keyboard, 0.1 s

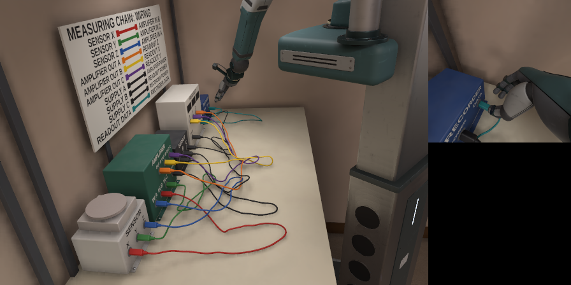R -27 478 1439, -55 83 2, 21 11 97, 26, tips 15 26 124, 24 67 125, 7 67 125. Base. Camera 567, -4 44 90, 100 9 0

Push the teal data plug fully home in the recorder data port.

> a1 f4
